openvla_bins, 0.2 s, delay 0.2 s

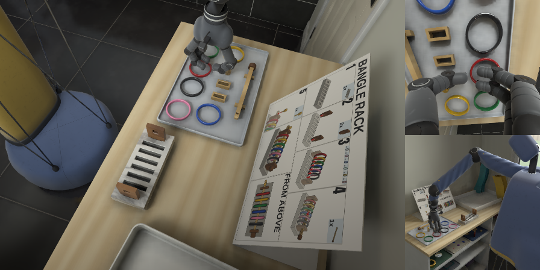R 21 -210 873, -6 50 86, -89 -42 18, 15, tips 0 -21 158, 15 17 159, -15 17 159. Base. Camera 678, 6 -50 -86

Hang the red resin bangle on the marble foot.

128 130 133 128 128 128 25 128 128 129 128 129 128 128 129 128 128 128 128
